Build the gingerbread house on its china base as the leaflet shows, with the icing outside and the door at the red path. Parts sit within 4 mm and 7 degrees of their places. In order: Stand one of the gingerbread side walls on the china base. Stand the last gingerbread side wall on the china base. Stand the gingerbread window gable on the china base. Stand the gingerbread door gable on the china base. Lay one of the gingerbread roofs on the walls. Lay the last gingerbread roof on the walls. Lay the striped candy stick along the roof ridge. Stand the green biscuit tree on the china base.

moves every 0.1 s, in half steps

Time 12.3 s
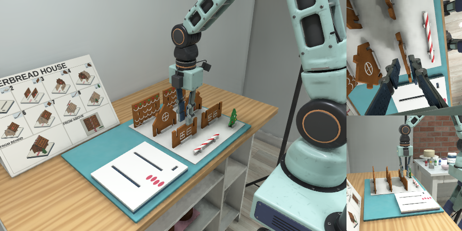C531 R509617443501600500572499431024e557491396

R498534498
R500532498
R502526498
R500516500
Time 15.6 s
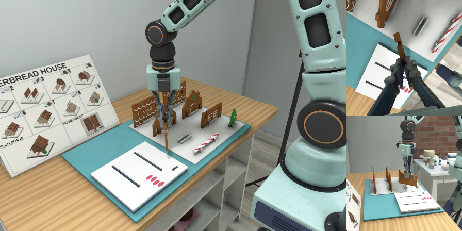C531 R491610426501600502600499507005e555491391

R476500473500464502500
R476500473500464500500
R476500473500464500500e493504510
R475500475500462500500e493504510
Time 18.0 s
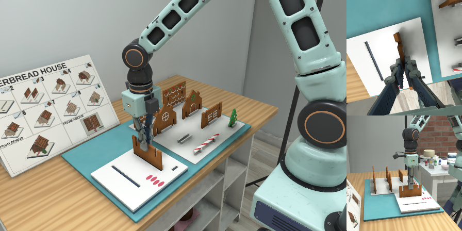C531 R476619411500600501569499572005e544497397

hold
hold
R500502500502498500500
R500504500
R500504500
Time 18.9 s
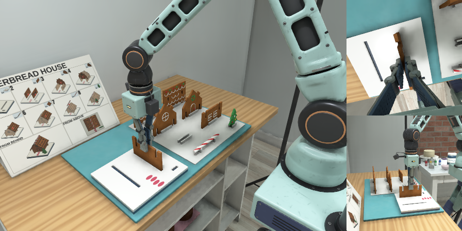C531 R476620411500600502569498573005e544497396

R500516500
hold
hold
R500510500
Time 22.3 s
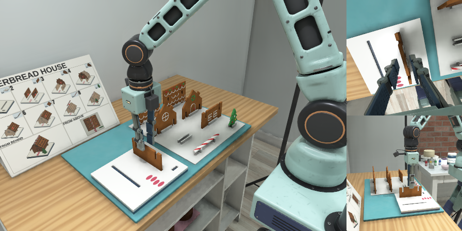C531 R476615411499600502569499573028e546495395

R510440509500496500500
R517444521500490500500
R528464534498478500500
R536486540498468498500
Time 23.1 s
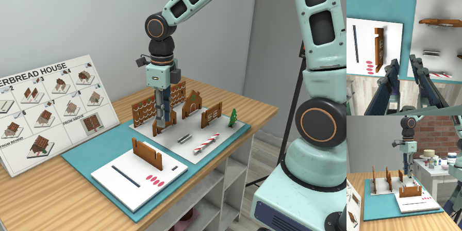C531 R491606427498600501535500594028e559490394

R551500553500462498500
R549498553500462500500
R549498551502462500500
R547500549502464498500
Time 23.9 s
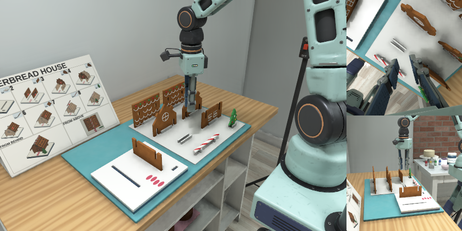C531 R512605449498600500479500598028e569490400

R547502549500464498500
R547500549502464500500
R549498551502464500500
R549500551500462500500
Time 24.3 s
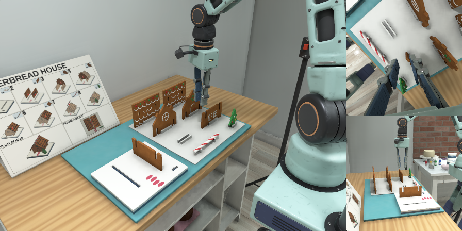C531 R523605459498600500453499588028e574491404

R547502549500462500500
R545502549502464500500
R544510543502466498500
R536522534500470498500
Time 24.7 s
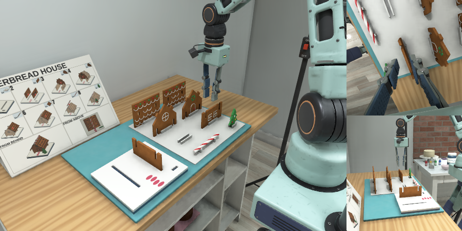C531 R532607469498600499431500573028e578493409

R523544523500482500500
R511560513500494500497
R504560504
R500550502502500500497
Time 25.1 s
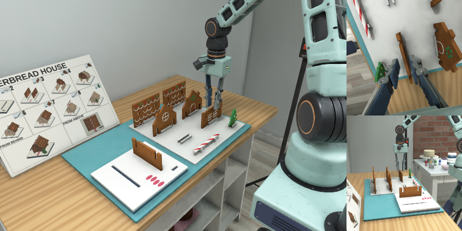C531 R535619471498600498427500569024e578497416

R500534500
R500524498
R500514498
hold
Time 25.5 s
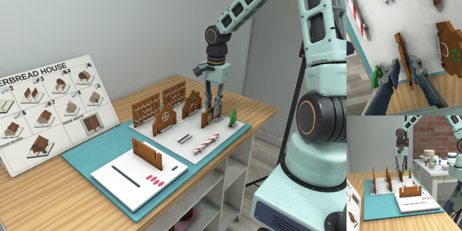C531 R535623471498600499428499569024e578499419

hold
hold
R498500502500500500493
R498500504500500500476
R498500504
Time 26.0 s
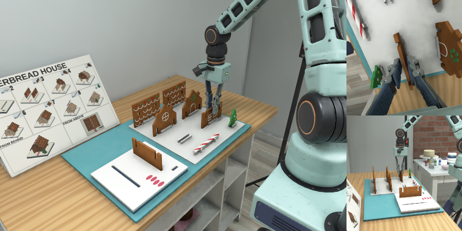C531 R534623472498600499428499569009e578499419

hold
hold
hold
hold
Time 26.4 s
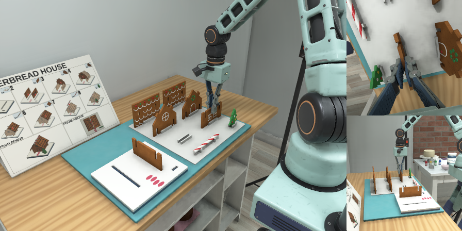C531 R534623472498600499428499569006e577499419

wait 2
R500490500
R500480498
R502472498
R502464500
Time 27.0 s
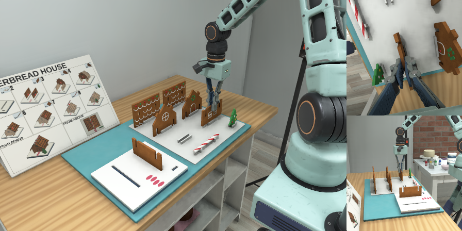C531 R535620471498600500428499569006e578498417

R500448502
R496434500500502500500
R489432489500508500500
R481442479498514498500
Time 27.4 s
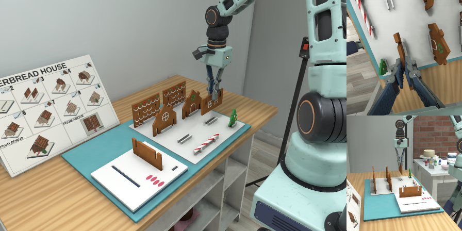C531 R534607471498600500429499571006e579493410

R470460468498524498500
R464480462500532500500
R458492456500536500500
R454496455500536500500
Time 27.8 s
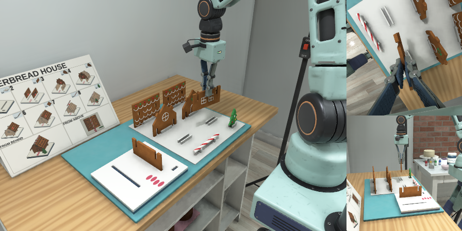C531 R526601463499600500446499584005e575491403

R453498453498536500500
R455498453498538502500
R455498453500538502500
R455498453500536500500
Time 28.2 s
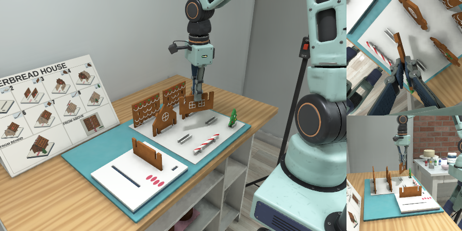C531 R516600453498600500472499596005e572489399

R455496451500536500500
R457496451498536502500
R457496451498536502500
R457496453500536500500
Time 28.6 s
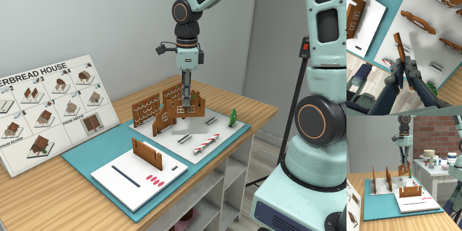C531 R506600443498600500500500600005e568489395

R455496453500536500500
R455494453500538500500
R457496453498538500500
R457498453498536502500
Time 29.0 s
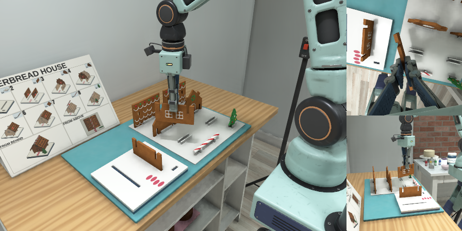C531 R496599432499600501528499596005e564489393

R456498455500536502500
R455496453500538500500
R455496451500536500500
R455498453500536502500e482506501
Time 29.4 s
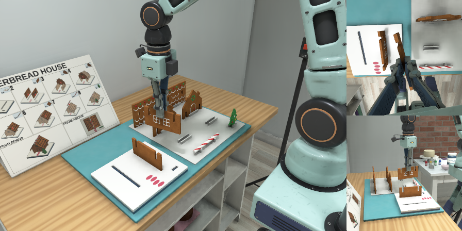C531 R487598423500600502553499585005e560489392

R453500451498534502500
R451502451498528500500
R445502443500516500500
R442500437
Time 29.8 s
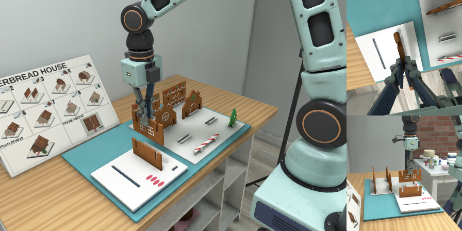C531 R476598412500600501569499572005e554491392

R438500432
R440506436
R447530449
R456556459
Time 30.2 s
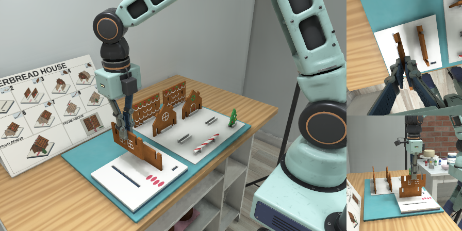C531 R463601398500600502569499572006e544496392

R477570479
R494568496
R502554502
R502538500
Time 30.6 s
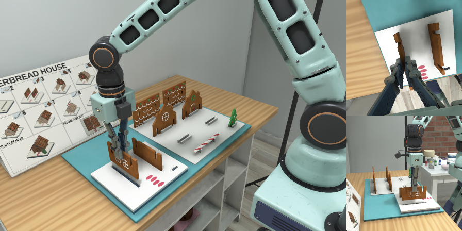C531 R460615395500600501569499572005e536500394

R500524498
R502518500
R502510500
hold
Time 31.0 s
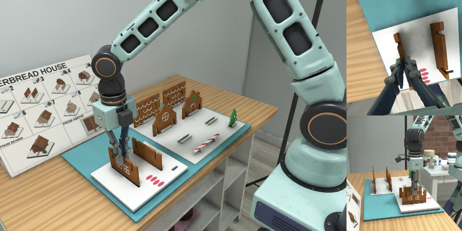C531 R461619395499600501569499572005e534502394

hold
R500500500
hold
R500502498
R500504498
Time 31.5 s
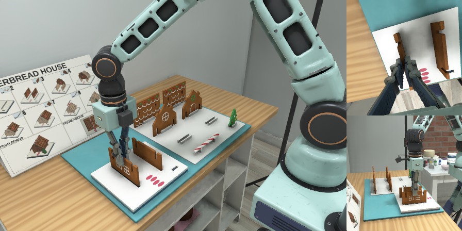C531 R461620395499600501569500572005e534502394

R500504498
hold
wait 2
R500500498
R502504498
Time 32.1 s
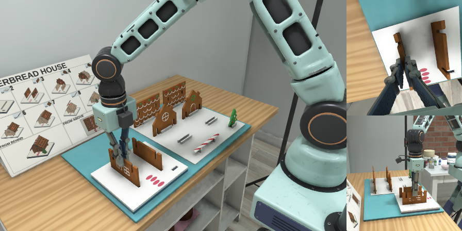C531 R461620395499600501569499572005e534502394

hold
R500504500
hold
hold
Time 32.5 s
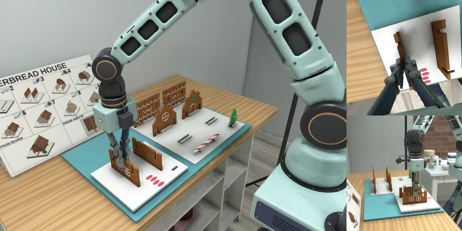C531 R461621395500600501569499572005e534502394

hold
R500500500
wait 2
R498500502
R496500502
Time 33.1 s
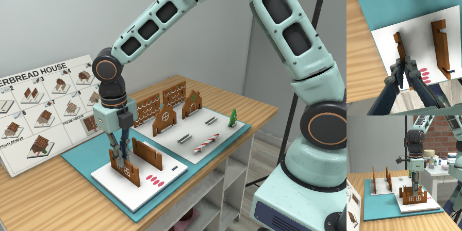C531 R461620395499600501569499572005e534502394

hold
hold
R498502500
R500504500
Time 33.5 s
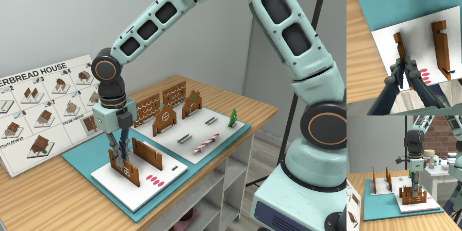C531 R460621395500600501569499572005e534502394

R500504500
R500506500
hold
R500504500
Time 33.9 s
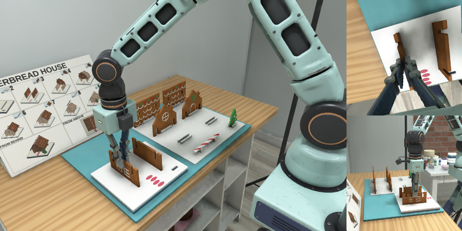C531 R461622395499600501569499572005e533502394

hold
R500502500
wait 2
R500500500500500500522
hold
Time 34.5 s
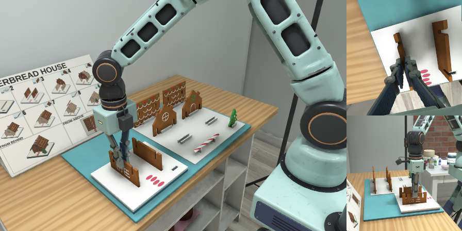C531 R461622395499600501569499572006e533502394

hold
hold
hold
hold
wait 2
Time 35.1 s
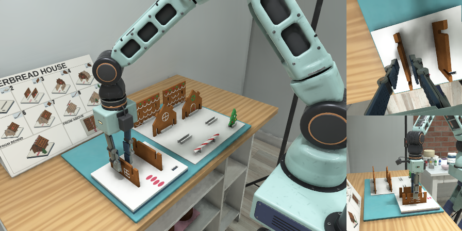C531 R461622395499600501569499572028e533502394

R500490500
R500476500
R500458500
R500444502
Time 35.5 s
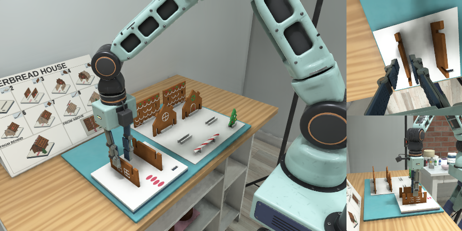C531 R461617395499600501569500572028e536501393

R503434512500504500500
R509432523500510500500e532482500
R512450533500520500500
R516476541500532498500
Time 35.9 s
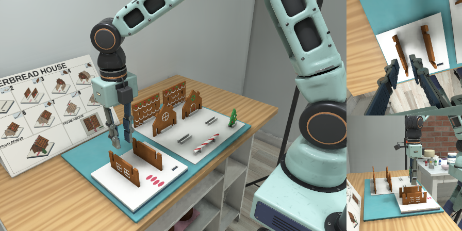C531 R462604399499600502574500567028e542497393

R519490547500538498500
R523494549500538500500
R525492554500538500500
R525490554500538500500
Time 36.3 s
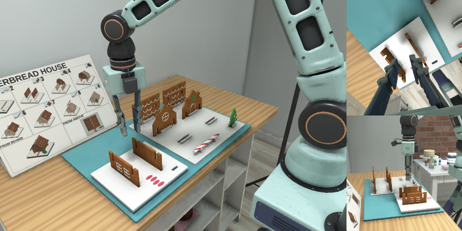C531 R467602410500600502590500543028e546495393

R525492556500538500500
R525494554500538500500
R523492555500538500500
R523490559500538500500
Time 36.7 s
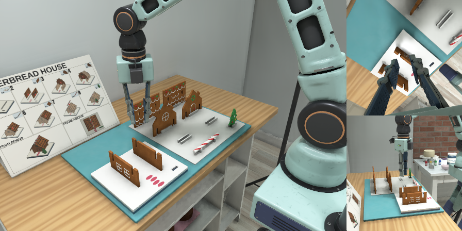C531 R473600422500600501599500515028e548494394

R523490555500538498500
R523492553500538498500
R523492553500538500500
R525492554500538500500
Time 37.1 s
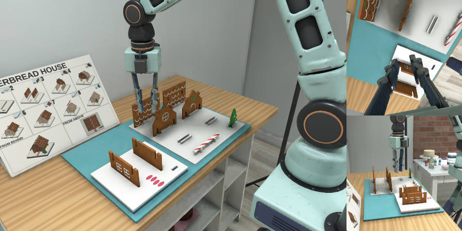C531 R478598434501600501599499486028e550494396

R525492556502536500500
R523494555502536500500
R521494553500538500500
R521492553500538500500
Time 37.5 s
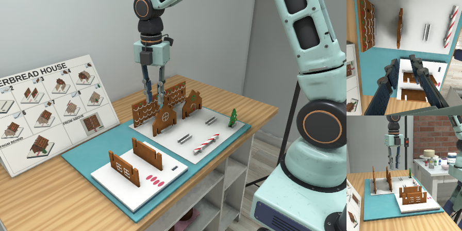C531 R484596446501600501591500458028e550495399

R523494551500538500500
R523500547500536500500
R521514545502532498500
R518528539502524498500
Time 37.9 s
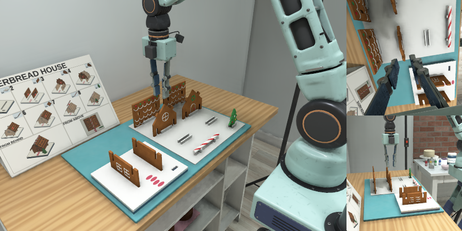C531 R489597457501600501576499436028e550497402

R511546525500514500500
R506560508500506500497
R500558502
R498548500e493510516
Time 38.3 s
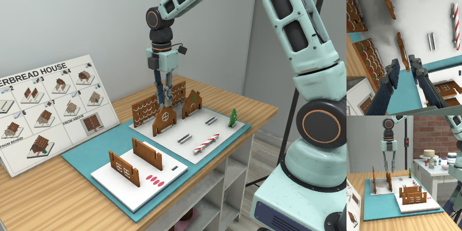C531 R490608460502600500572499430025e547500406

R500536502
R500526502
R500514500
hold
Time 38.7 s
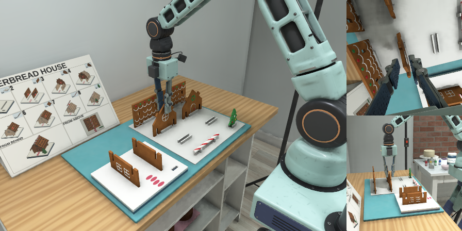C531 R490614460502600500572499431025e546502409

hold
hold
R500500498500498500492
hold
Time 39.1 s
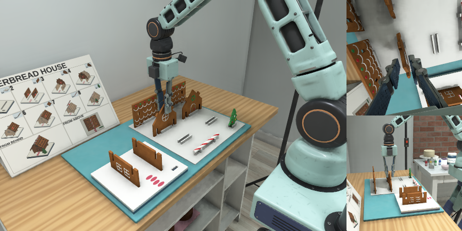C531 R490614460502600501573499431020e546501408

hold
hold
R500500500500502500483
hold
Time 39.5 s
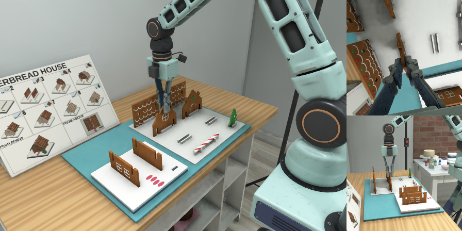C531 R490614460502600501572499431007e546501408

hold
hold
hold
hold
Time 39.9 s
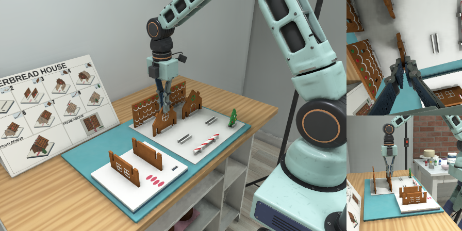C531 R490614460502600501572499431006e546501408

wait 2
R500490500
R500482498500498500500
R500476498500496500500
R500478498500496500500
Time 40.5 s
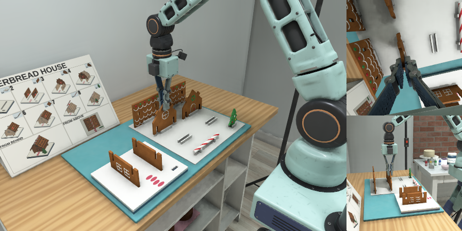C531 R490611460502600501573499432006e547500407

R500486500
hold
R500500500
hold
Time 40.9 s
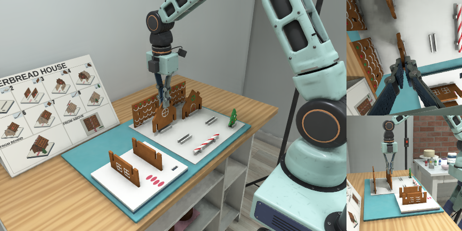C531 R490609460502600501574499432006e547500407

R500498500500498500500
R500488498500486500500
R498476496500474500500
R498470494500468500500
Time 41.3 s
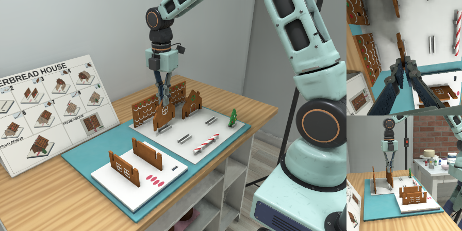C531 R490606459502600501582499443006e548499406

R496466494500464500500
R494466492500464500500
R494468492500462500500
R495470490498462500500
